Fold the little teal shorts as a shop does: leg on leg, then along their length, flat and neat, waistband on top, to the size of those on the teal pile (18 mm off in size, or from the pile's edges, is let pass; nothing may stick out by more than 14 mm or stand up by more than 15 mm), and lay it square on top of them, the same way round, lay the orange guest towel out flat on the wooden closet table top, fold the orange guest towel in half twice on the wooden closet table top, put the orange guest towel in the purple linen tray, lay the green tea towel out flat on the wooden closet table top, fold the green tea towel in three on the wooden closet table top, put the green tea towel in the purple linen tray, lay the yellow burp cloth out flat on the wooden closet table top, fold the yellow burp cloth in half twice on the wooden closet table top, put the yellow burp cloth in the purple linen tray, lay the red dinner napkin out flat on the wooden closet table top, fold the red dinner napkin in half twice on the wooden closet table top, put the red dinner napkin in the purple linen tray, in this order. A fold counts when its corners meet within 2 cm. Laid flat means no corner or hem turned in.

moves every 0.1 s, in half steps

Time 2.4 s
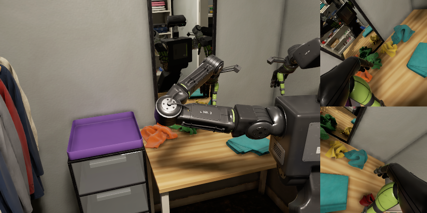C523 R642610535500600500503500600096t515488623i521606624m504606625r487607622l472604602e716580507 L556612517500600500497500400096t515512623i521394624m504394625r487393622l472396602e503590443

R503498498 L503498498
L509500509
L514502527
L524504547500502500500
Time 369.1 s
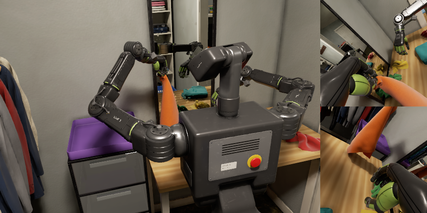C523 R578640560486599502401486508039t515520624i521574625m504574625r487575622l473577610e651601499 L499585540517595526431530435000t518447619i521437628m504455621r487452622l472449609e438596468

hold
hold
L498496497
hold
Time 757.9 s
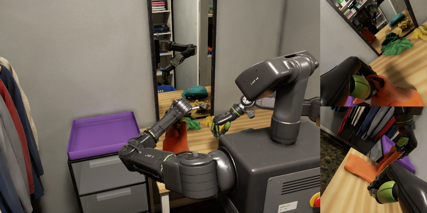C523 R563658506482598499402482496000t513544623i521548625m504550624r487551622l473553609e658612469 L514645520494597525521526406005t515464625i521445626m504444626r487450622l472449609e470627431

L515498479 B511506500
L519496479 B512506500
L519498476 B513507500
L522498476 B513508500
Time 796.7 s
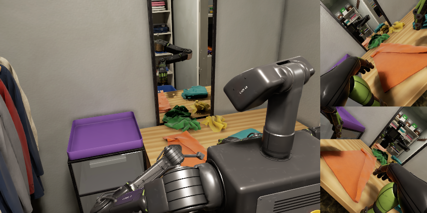C523 R565670484485594530459466584089t514494624i521599625m504599625r487600622l473598606e660626446 L510670477501594534497534406090t515505625i521400626m504401626r487401621l472401605e451651390

hold
hold
hold
hold
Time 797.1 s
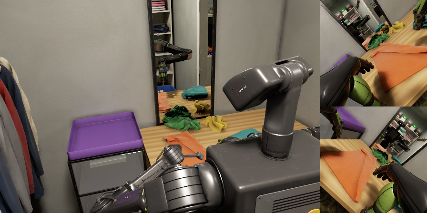C523 R566670483485594531459466584089t514494624i521599625m504599625r487600622l473598606e660626446 L511670476501594534497534406090t515505625i521400626m504401626r487401621l472401605e451651390

hold
hold
hold
R490500510500494497500t501503500i500499500m500499500r500496500l500499501 L503500510498506501500t500496500i500504500m500503500r500503500l500502501
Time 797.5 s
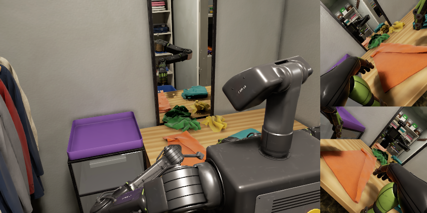C523 R565670483485594530458466584089t515495624i521599625m504599625r487600622l473598606e660626446 L511670477501594534496534406090t515505625i521400626m504401626r487401621l472401605e451651390

R477506522500488497500t501508502i499496501m500497501r500493500l500496502 L507506522498512504500t500491500i500510500m500509500r500509500l500506503
R463512537501480494500t500506500i500489500m500489500r500490500 L510512537498518504500t500490500i500510500m500510500r500506500l500508503
R454514546500474493500t500511500i500489500m500489500r500490500l500493503 L511514546496524505500t500497500i501500500m500501500r500504500l500504502
R454514549501472492500i500491499m500488499r500488500l500489502 L511514549496526505500t501485500i500506500m500504499r500505500l500504502
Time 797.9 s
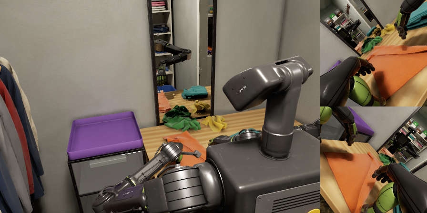C523 R557673492485595528444469577068t515505625i521588625m504588625r487588622l473592608e655625450 L513673486503595531481531407073t515496625i521408626m504408626r487408621l472407608e452649395

R455514547501472492500t500510500i500489500m500488500r500488500l500489501 L510514547498526507500t500493500i500509500m500510500r500511500l500513501
R460514544501472492500t500510500i500488500m500488500r500488500l500488500e460476527 L509514543498526507500t500492499i500509499m500512500r500512500l500511501
R463514542500472493500t500510500i500488500m500488500r500488500l500489500 L508516541496526505500t499492499i500509499m500512500r500512500l500510500
R467516539500472493500t500510500i500488500m500488500r500488500l500488500 L508516539496526505500t500491500i500511500m500512500r500512500l500510499
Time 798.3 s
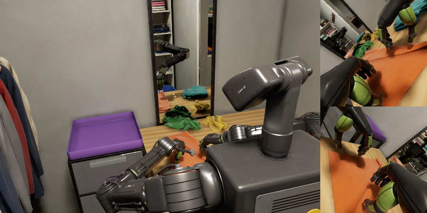C523 R548677502486596525427473563042t515517625i521574625m504573625r487572622l473575609e647620455 L515677495504596527462527412047t515484624i521421625m504422625r487422621l473421609e454645402

R467516536500472493500t500510500i500488500m500488500r500488500l500488500 L507516537496526505500t500490500i500512500m500512500r500512500l500511500
R472516533501472492500t500510500i500488500m500488500r500488500l500488500 L506516532498526507500t500491500i500512500m500512500r500512500l500511500
R477516529501474492500t500504500i500494500m500495500r500495500l500495500 L507516530498526507500t500497500i500506500m500505500r500505500l500505500
R482518526500478493500t500505500i500494500m500495500r500494500l500495500 L506516525496522505500t500497500i500505500m500506500r500505500l500505500
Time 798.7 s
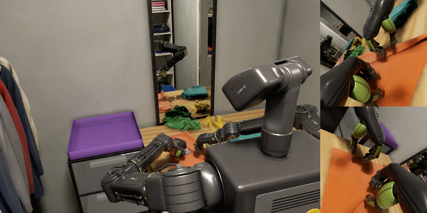C523 R542682509487597522414478547020t515526625i521562626m504561625r487561622l473563609e636613460 L516682503504597524444522420026t515475625i521433625m504435625r487434622l473433609e456641409

R483520525501482494500t500505500i500494500m500495500r500494500l500495500 L505518524498518504500t500496500i500505500m500505500r500505500l500505500
R487520522500486497500t500506500i500494500 L504522519500512503500t500495500i500505500m500506500l500505500
R487522519500490497500t500507500i500494500m500495500r501494500l500495500 L505524516498508501500t500495500i500505500m500506500r500505500l500505500
R487524517500494497500t500507500i500494500m500495500r501495500l500495500e470520502 L505528516498508501500t500495500i500505500m500506500r500505500l500505500
